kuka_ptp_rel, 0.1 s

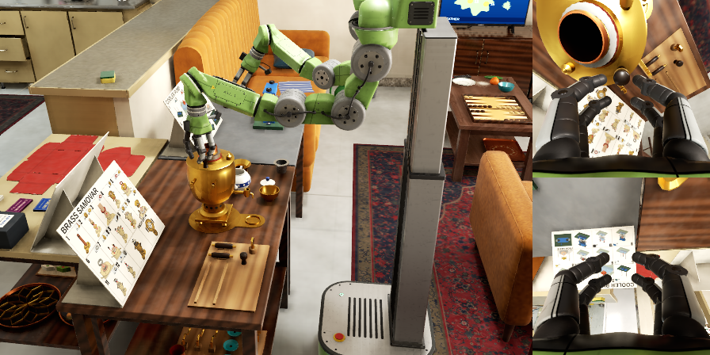R joints 29 -1 65 54 160 108 33, 631 -421 329, 52 -2 -85, 4 100 0, 30, tips 18 -23 147, 18 23 146, -18 23 147, -18 -23 146. L joints -1 20 57 33 54 -140 13, 637 186 301, 1 1 -100, -75 67 0, 35, tips 19 23 147, 18 -28 147, -18 -22 147, -18 22 147. Torso joints 822. Base. Camera 161 1730 1111, 14 -86 -49, -99 -15 -2

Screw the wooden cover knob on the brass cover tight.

L: PTP_REL {A1 0.25, A2 -1.21, A3 2.95, A4 -2.55, A5 -0.62, A6 1.35, A7 10.83}
L: GRIP(30.4)
